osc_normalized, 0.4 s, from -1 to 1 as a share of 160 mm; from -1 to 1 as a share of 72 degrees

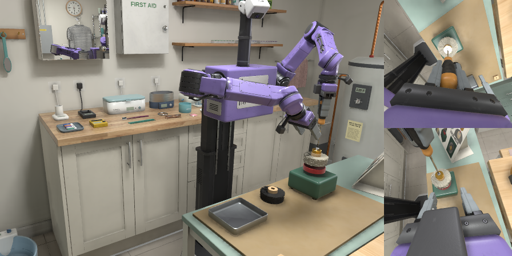R 486 -53 307, 2 71 -71, 100 -2 0, 60. L 455 73 367, 0 0 -100, 76 -65 0, 30. Base. Camera 1137 -1088 657, -77 56 -29, 58 81 2

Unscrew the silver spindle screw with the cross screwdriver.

[0.000, 0.000, 0.000, 0.000, 0.000, 0.000, -0.28, 0.000, -0.003, 0.001, 0.000, 0.000, -0.349, 0.55, 0.000, 0.000, 0.000]
